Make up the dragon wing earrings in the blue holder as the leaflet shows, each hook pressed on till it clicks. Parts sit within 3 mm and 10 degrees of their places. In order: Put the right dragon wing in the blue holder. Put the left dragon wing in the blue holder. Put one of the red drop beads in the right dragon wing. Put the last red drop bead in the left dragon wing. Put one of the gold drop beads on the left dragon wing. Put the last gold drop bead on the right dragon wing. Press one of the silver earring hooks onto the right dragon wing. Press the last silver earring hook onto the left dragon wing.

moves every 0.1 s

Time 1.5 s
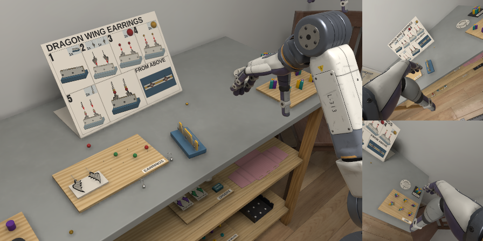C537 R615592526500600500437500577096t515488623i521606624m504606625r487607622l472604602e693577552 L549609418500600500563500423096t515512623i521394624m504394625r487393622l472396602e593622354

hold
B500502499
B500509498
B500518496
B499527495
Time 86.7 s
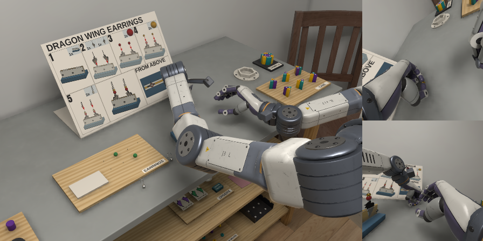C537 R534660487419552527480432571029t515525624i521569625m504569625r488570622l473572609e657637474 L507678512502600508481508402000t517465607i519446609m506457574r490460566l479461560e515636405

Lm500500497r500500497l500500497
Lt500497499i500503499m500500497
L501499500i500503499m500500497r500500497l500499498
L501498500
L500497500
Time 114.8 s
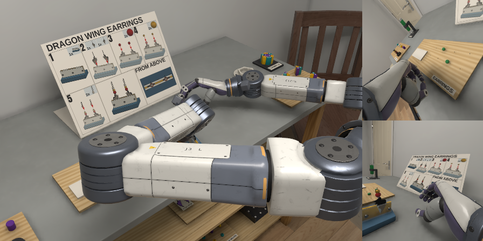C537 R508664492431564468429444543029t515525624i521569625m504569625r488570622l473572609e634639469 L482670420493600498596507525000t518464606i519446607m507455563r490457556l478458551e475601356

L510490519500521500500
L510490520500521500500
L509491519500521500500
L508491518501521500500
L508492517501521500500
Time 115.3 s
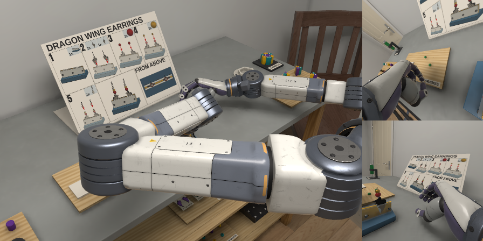C537 R508664492431564468429444543029t515525624i521569625m504569625r488570622l473572609e633639469 L487665431492600501598508484000t518464606i519446607m507455563r490457556l478458551e474598357

L509491517501521500500
L509491518500521500500e499492499
L508492519500520500500e500491499
L509492519500521500500
L509492518501521500500
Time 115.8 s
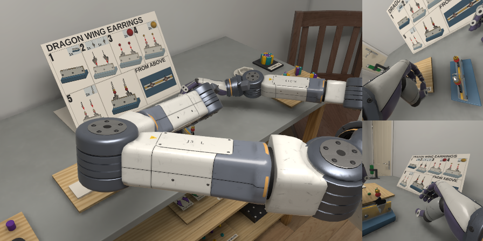C537 R508664492431564468429444543029t515525624i521569625m504569625r488570622l473572609e634639470 L491661440493600503587508451000t518464606i519446607m507455563r490457556l478458551e474595356

L509492517501521499500
L509492517500521499500
L509492517500521500500
L510491518501520500500e500493500
L510492518501520500500
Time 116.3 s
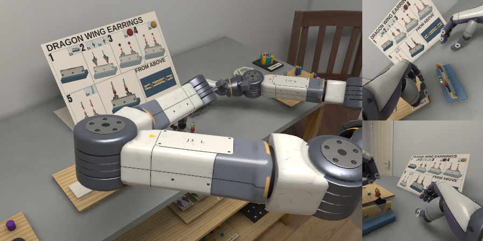C537 R508664492431564468429444543029t515525624i521569625m504569625r488570622l473572609e634639469 L497656450495600506560508420000t518464606i519446607m507455563r490457556l478458551e474593355

L509492518500521500500
L508493518500521500500
L508492519501521499500
L508493518501521499500
L508493517500520500500
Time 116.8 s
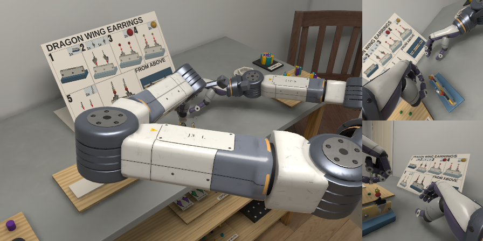C537 R508664492431564468429444543029t515525624i521569625m504569625r488570622l473572609e633639469 L501652460498600507525508404000t518464606i519446607m507455563r490457556l478458551e475590357

L508495516500517500500
L507497515501514500500e502494509
L504502510501509500500
L502505504500505500500
hold
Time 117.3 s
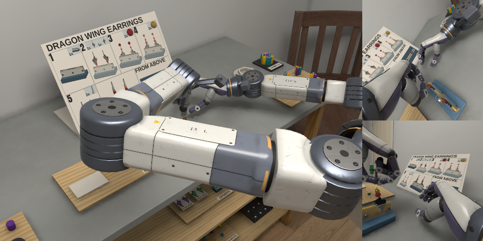C537 R508664492431564468429444543029t515525624i521569625m504569625r488570622l473572609e634639469 L504652465499600508507508401000t518464606i519446607m507455563r490457556l478458551e475589361

hold
hold
hold
L500501499501499500500
L499501498502496500500
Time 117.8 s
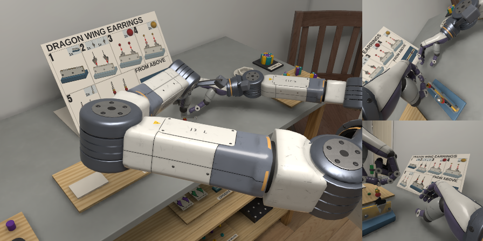C537 R508664492431564468429444543029t515525624i521569625m504569625r488570622l473572609e634639469 L504653465499600509508509401000t518464606i519446607m507455563r490457556l478458551e475589361

L500501496503493500500
L501501496503492500500
L502501497502494501500
L500501499501497501500
L500503500
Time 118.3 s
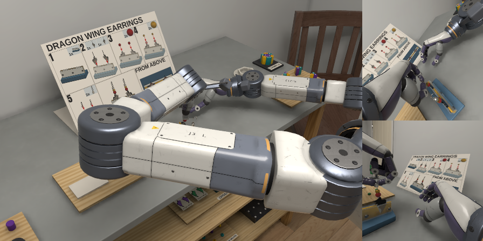C537 R508664492431564468429444543029t515525624i521569625m504569625r488570622l473572609e634639469 L504653464497599512517513402000t518464606i519446607m507455563r490457556l478458551e475591360

L499504501
L500503501
L500502500
hold
hold
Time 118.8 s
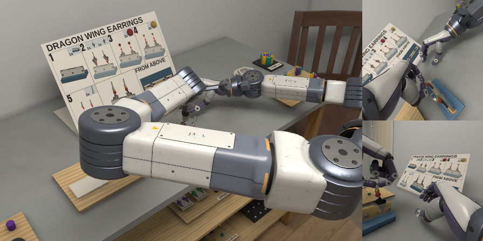C537 R508664492431564468429444543029t515525624i521569625m504569625r488570622l473572609e634639469 L504654464497599512517512402000t518464606i519446607m507455563r490457556l478458551e475591360

hold
L500500500502500499500
L499499501505501499500
L499499501508502499500
L498500502509503499500
L499500501507502499500
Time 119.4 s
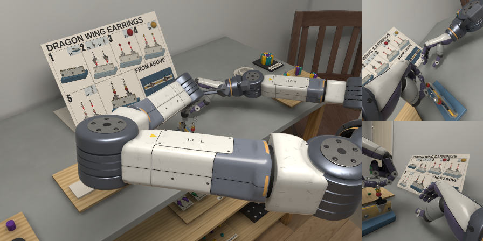C537 R508664492431564468429444543029t515525624i521569625m504569625r488570622l473572609e634639469 L504654464499598520516520403000t518464606i519446607m507455563r490457556l478458551e474594356

L500500501503501499500
L500500500
hold
hold
L500500500502500500500
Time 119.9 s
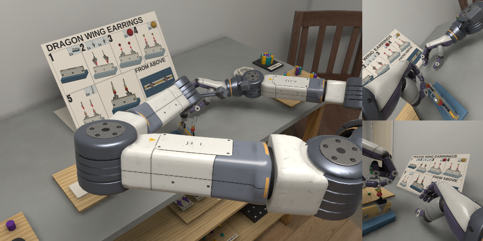C537 R508664492431564468429444543029t515525624i521569625m504569625r488570622l473572609e634639469 L503654465500597524515524404000t518464606i519446608m507455563r490457556l478458551e474595355

L500500499506501501500
L501501499507502501500
L501502500
L500502501
L499502500
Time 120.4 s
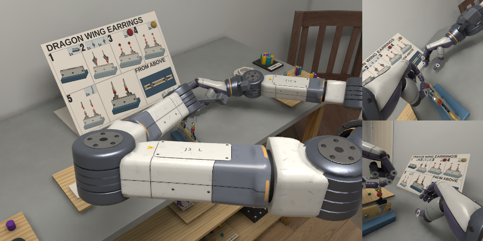C537 R508664492431564468429444543029t515525624i521569625m504569625r488570622l473572609e634639469 L504654465500595531513531406000t518464606i519446608m507455563r490457556l478458551e474598353

L499502500
L499503500
hold
hold
L500502500t501498499
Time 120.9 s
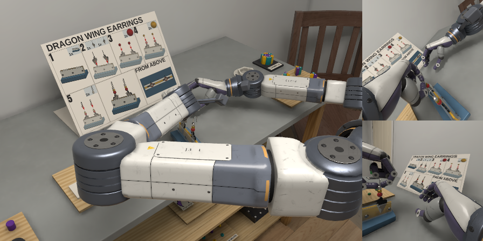C537 R508664492431564468429444543029t515525624i521569625m504569625r488570622l473572609e634639469 L503655465500595531513531406000t518464605i519446607m507455563r490457556l478458551e474598353

Lt500499500i500501500
Lt500501500i500499500
Lt500503501i500496500
Lt500504500
hold
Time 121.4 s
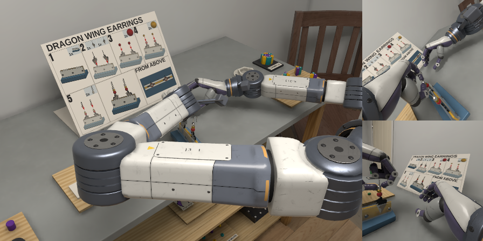C537 R508664492431564468429444543029t515525624i521569625m504569625r488570622l473572609e634639469 L503655465500595531513531406003t518467606i519443607m507455563r490457556l478458551e474598353

Lt500501500i499497500m500501503r500501502l500501501
Lt500499500i499497500m500501507r500503503l500502504
Lm500502507r500502506l500501503
L499496500m500500506r500501504l501501506
L498491500t500500501m500500505r500500503
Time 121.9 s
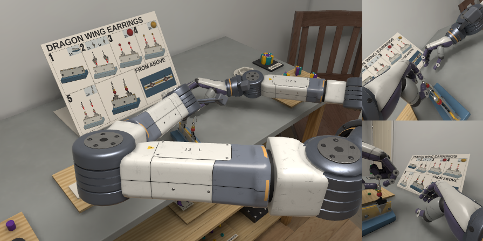C537 R508664492431564468429444543029t515525624i521569625m504569625r488570622l473572609e634639469 L503654465500595531513531406003t518466606i518440607m507457571r490460562l479460557e474598353

L496485500r500500502l501501504
Re500501500 L496480499r500500502e500487496
L497476496r500500502e500485494
L500475492r500500502e500487491
L503477489r500500502e500490488
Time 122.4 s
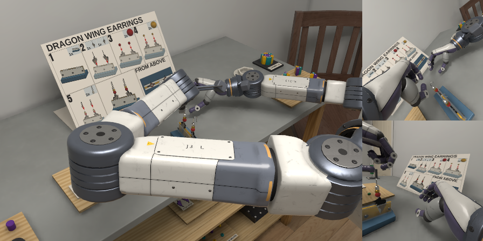C537 R508664492431564468429444543029t515525624i521569625m504569625r488570622l473572609e633639469 L502644463500595531513531406004t518467607i518439607m507457574r490460565l479461560e474592349

L504480487e500492487
L504485490
L503489494
hold
hold
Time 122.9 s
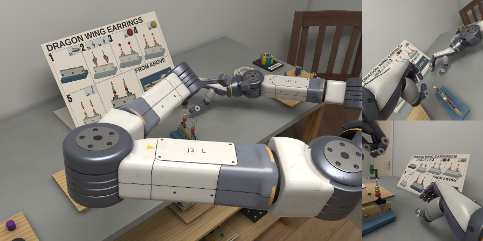C537 R508664492431564468429444543029t515525624i521569625m504569625r488570622l473572609e634639469 L504637459500595531513531406004t518467607i518439607m507457574r490460566l479461560e474590345

L500500500
hold
L500500500t500502500i500498501
L500501501
L499503502498500500500
L498507504496500500500
L497512507493500500500
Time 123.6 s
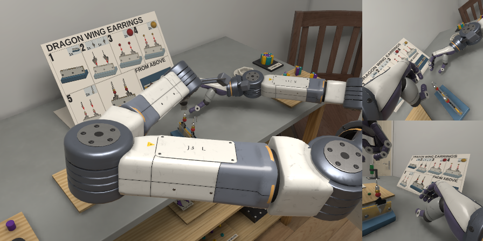C537 R508664492431564468429444543029t515525624i521569625m504569625r488570622l473572609e634639469 L503639460500596529513528405006t518468607i518438608m507457574r490460566l479461560e474589347

L497518510490500500500
L498521512489500501500
L500523510489501501500
L501522506490501500500
L502521503493500500500e503500517
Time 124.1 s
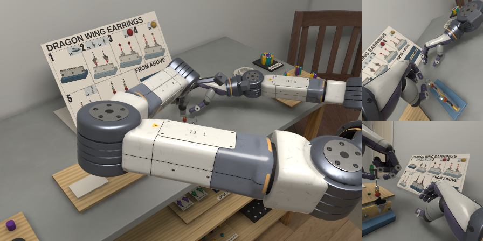C537 R508664492431564468429444543029t515525624i521569625m504569625r488570622l473572609e634639469 L503650464500599510512510401006t518468607i518438608m507457574r490460566l479461560e475588359

L503519500e501502508
L503514499
L502508499
L501504500
hold
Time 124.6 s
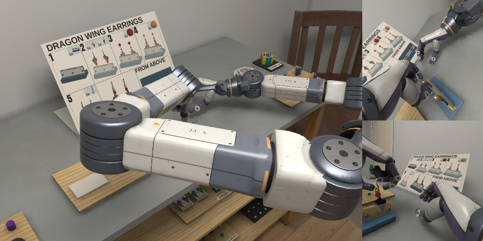C537 R508664492431564468429444543029t515525624i521569625m504569625r488570622l473572609e634639469 L504656464499600508512508401006t518468607i518438608m507457574r490460566l479461560e475590361

L500500500
hold
Lt500495500i500506500
hold
Li501506500
Li501506500
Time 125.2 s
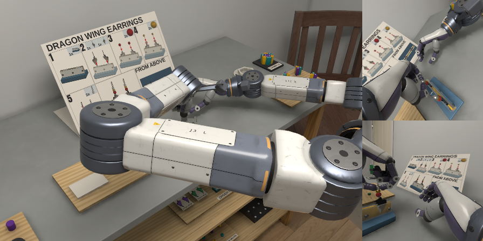C537 R508664492431564468429444543029t515525624i521569625m504569625r488570622l473572609e634639469 L504656464499600508512508401000t518464607i519444609m507457574r490460566l479461560e475590361

Lt500503499i500501499
Lt500500498i500502498m499500499r500500499l500500499
Lt500498497i500502497m500500497r500500497l500500497
hold
Lt500497499i500503499m500500497r500500497l501500497
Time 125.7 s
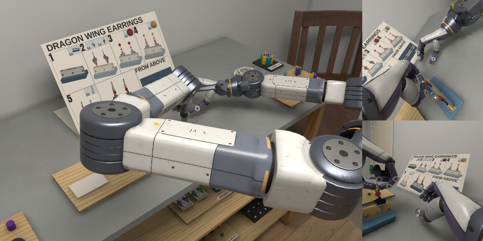C537 R508664492431564468429444543029t515525624i521569625m504569625r488570622l473572609e634639469 L504656464499600508512508401000t518465605i519445607m507457571r490460563l479461557e475590361

Lm500500497r500500497l501499497
Lt500498500m500500497r500500497
L500499501t500499500i500502500m500500497r500499498l500499498
Lm500499498
L500499502r499499500
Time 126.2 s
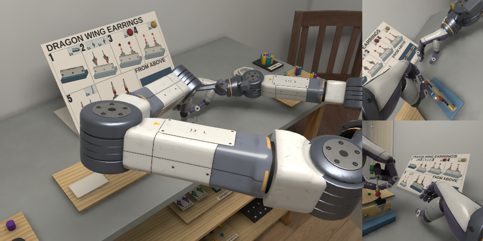C537 R508664492431564468429444543029t515525624i521569625m504569625r488570622l473572609e634639469 L504656464499600508512508401000t518465606i519446608m507456567r491459560l479460554e475590361

L499500502t500497500i500503499m500500501l500500501
L499500503
L499500502
L499500502
hold
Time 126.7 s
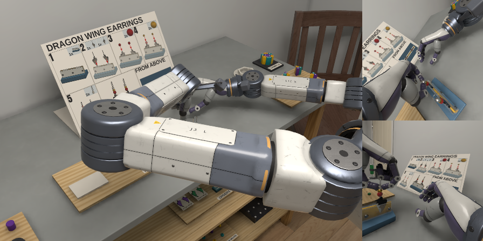C537 R508664492431564468429444543029t515525624i521569625m504569625r488570622l473572609e634639469 L503656465499600508512508401000t517465607i519446609m507456568r490459560l479460555e475590362

hold
Lt501498499
Lt500499499i500501499
Lt500501500i500499500
Lt500503500i500497500
Lt500505500i500496500
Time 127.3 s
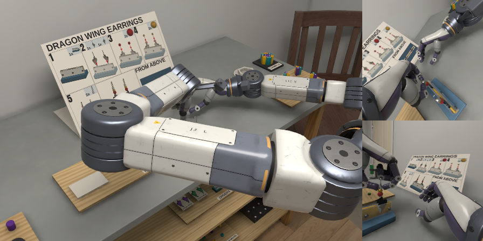C537 R508664492431564468429444543029t515525624i521569625m504569625r488570622l473572609e634639469 L503656465499600508512508401002t517467607i519444609m507456568r490459560l479460555e476590362

hold
Lt500499500i499496500m500500502r500500502l500500502
Lt500498500i499497499m500500504
L500499500m500500505r500500502l500500503
L499497500m500500502r500500502
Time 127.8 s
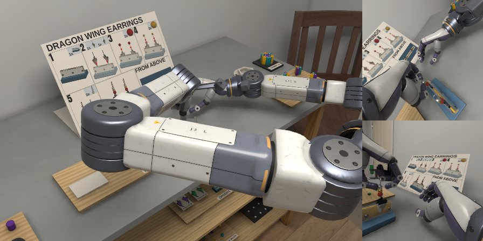C537 R508664492431564468429444543029t515525624i521569625m504569625r488570622l473572609e634639469 L503656465499600508512508401005t517467606i518439608m507456572r490459563l478460557e476590362

L499493499m500500502r500500502
L498487499r500500502l500500501
L497482499r500500502
L497478496l500501501
L499477492m499500501r500501501
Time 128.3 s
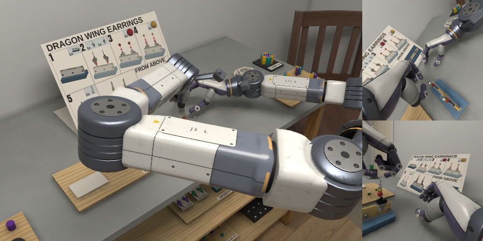C537 R508664492431564468429444543029t515525624i521569625m504569625r488570622l473572609e634639469 L502647464499600508512508401005t517467606i518439608m507457573r490459565l478460559e475587360

L502477489
L503477487m500500501l501500501e499489486
L503482489
L503489493
L502495498
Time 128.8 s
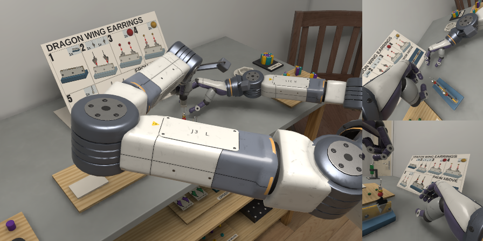C537 R508664492431564468429444543029t515525624i521569625m504569625r488570622l473572609e633639469 L503638459499600508512508401005t517467606i518439608m506457574r490460566l479461560e475583354

hold
hold
hold
R500498504 L501498496t500503500i500496500
R500495510 L503494492t499514501i498485500
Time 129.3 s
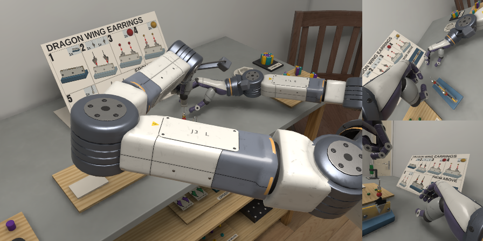C537 R508664493431564468429444543029t515525624i521569625m504569625r488570622l473572609e633639469 L504637458499600508512508401008t517469606i518436608m506457574r490460566l479461560e475583354

R499490519 L506486484t498515501
R499487524 L509480478
R501489520 L510478474t499504499
R501493513 L510479475
R501498507 L507485482
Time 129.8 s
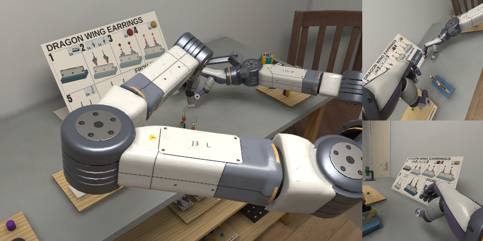C537 R508659503431564467429444543029t515525624i521569625m504569625r488570622l473572609e629635470 L508627446499600508512508401027t516483607i516424608m506457575r490460566l479461560e475581344

L504491490
L501495496
hold
L500500500
hold
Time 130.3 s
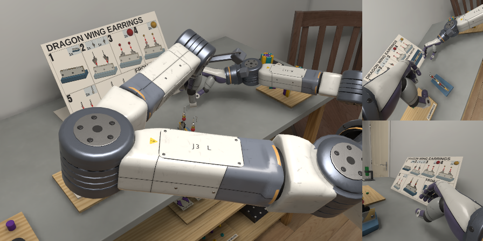C537 R508659503431564468429444543029t515525624i521569625m504569625r488570622l473572609e629634470 L509626445499600508512508401027t516483606i516424608m506457575r490460566l479461560e475581342

hold
hold
hold
hold
hold
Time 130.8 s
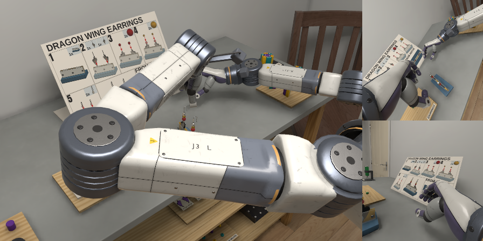C537 R508659503431564468429444543029t515525624i521569625m504569625r488570622l473572609e629634470 L509626445499600508512508401027t516483606i516424608m506457575r490460566l479461560e475581342

done
